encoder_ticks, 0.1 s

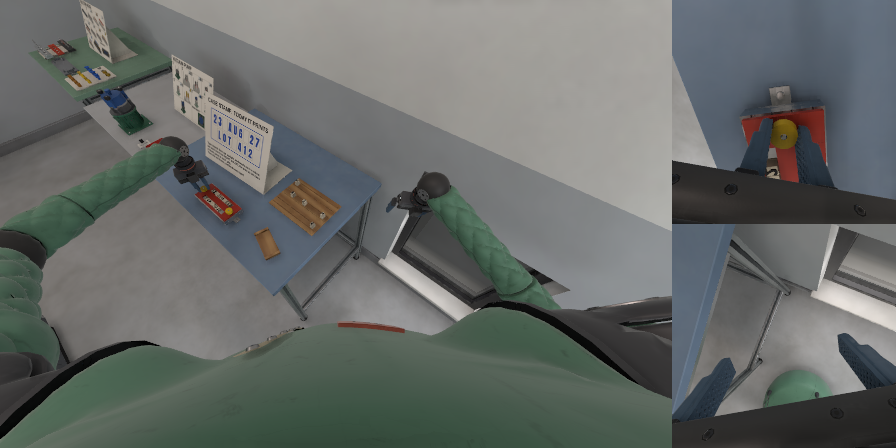R joints 0 39 -14 126 35 -92 44, 583 -309 107, 28 8 -96, -18 -98 -13, 110. L joints 50 51 -65 75 68 -77 -136, 834 505 46, 0 0 -100, 39 -92 0, 25. Torso joints 914. Base. Camera 130 -5 798, 52 -5 -85, -10 -99 0
2044,2488,1884,3478,2441,996,2548,110,2622,2631,1311,2903,2827,1171,496,25,914,0,0,2048

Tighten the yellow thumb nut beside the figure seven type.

2044,2489,1884,3478,2442,996,2547,110,2630,2633,1298,2903,2834,1176,322,16,914,0,0,2048
